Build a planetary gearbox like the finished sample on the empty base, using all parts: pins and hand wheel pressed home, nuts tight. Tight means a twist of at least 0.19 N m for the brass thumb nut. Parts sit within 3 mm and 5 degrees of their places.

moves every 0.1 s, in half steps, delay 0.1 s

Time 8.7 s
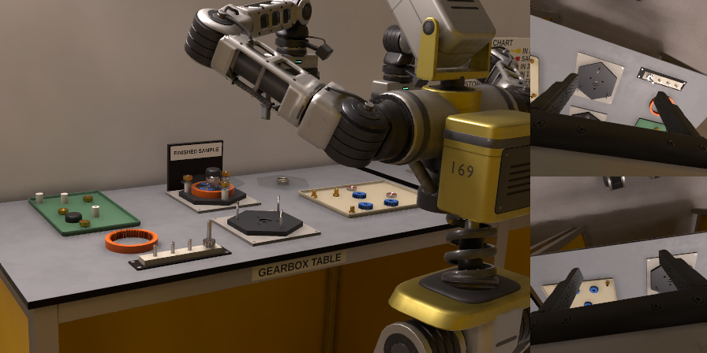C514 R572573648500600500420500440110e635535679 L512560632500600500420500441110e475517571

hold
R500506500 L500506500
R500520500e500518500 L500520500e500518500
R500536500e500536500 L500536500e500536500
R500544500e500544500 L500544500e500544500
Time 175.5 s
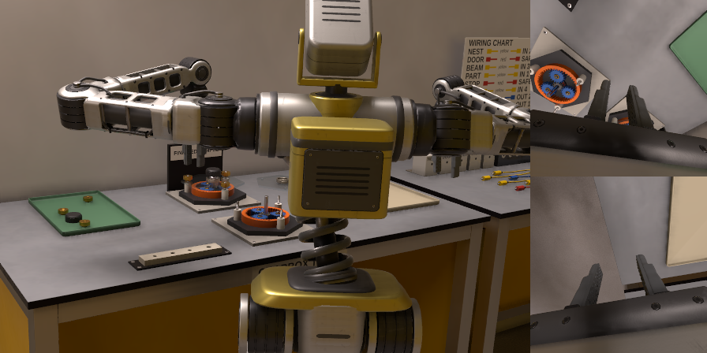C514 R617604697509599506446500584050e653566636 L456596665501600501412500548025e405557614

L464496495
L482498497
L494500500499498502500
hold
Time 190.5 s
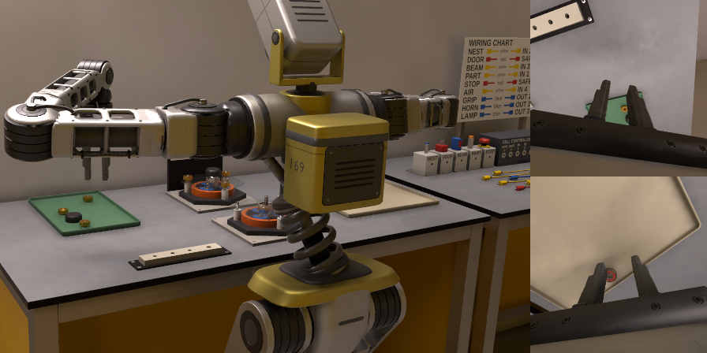C514 R563623754499600500400499496037e609564698 L413596623500600500400500495025e401558554

R521532534501502498500
R510528519
R502516507
hold
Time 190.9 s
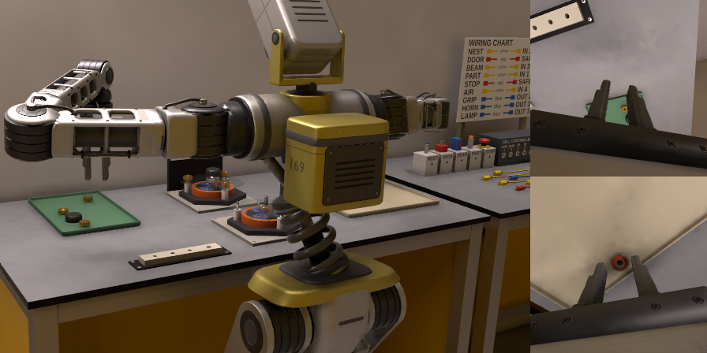C514 R568630762500600500400500497037e605567701 L413596623500600500400500495025e401558554

hold
R500500500
hold
R499504502
R497510503
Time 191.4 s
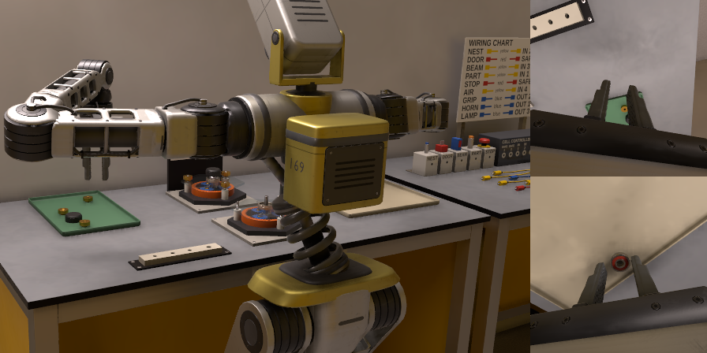C514 R568630762500600500400500497037e605567701 L413596623500600500400500495025e401558554

R497514503
R497516501
R500510500
hold
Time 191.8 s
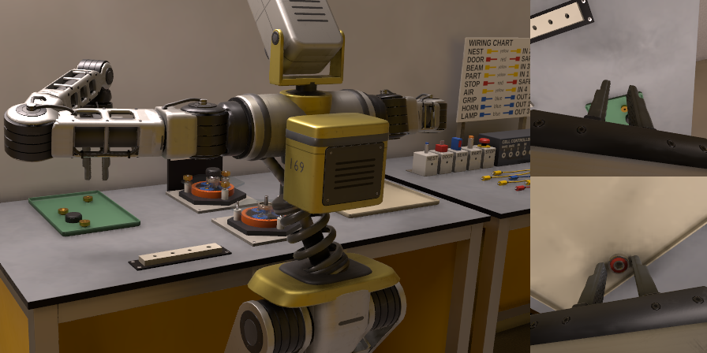C514 R568633763500600500400500497037e604568701 L413596623500600500400500495025e401558554

hold
R500500500500500500463
hold
hold
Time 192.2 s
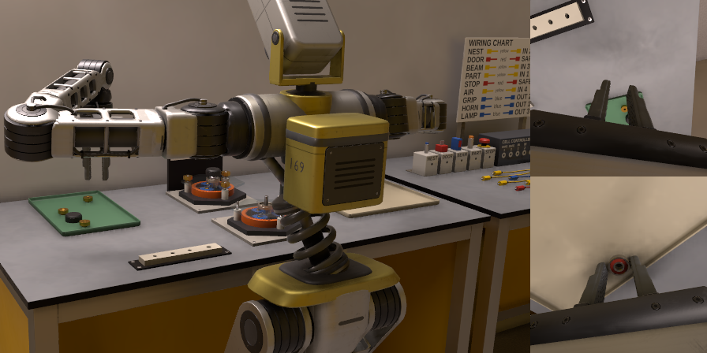C514 R568633763500600500400500497029e604568701 L413596623500600500400500495025e401558554

hold
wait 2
R500478500
R497456497
R486438482
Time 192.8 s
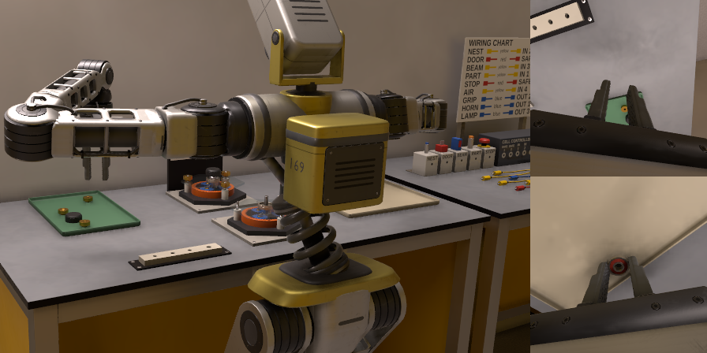C514 R568629763500600500400500497029e605566701 L413596623500600500400500495025e401558554

R472434461
R457444439
R442462422
R437476414
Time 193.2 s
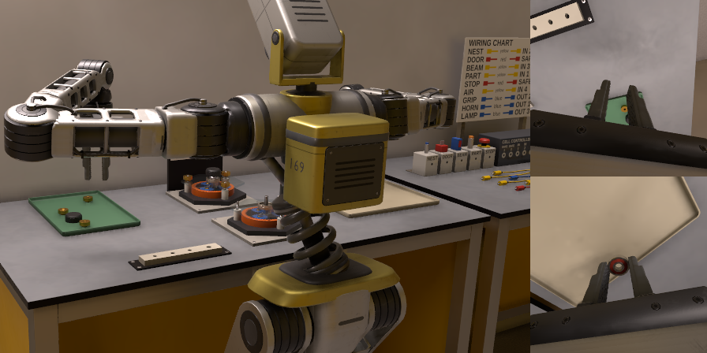C514 R559617750500600501400500497029e609563698 L413596623500600500400500495025e401558554

R436484411
R436488409e499490502
R434490410
R432490410
